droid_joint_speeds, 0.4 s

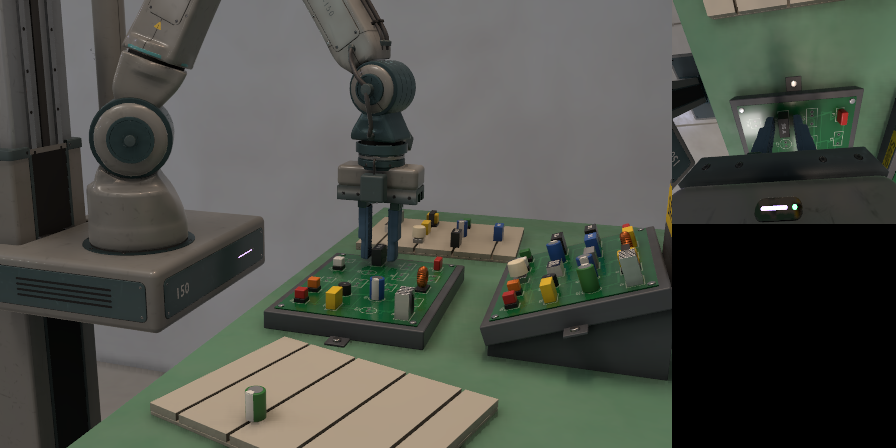R joints -30 20 -29 130 17 34 78, 429 30 43, 0 0 -100, 100 0 0, 27. Torso joints 440. Camera 699 -937 327, -32 92 -24, 94 33 1

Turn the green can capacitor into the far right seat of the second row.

[-0.03, -0.04, -0.03, -0.01, -0.04, 0.05, 0.04, 0.83, 0.000]
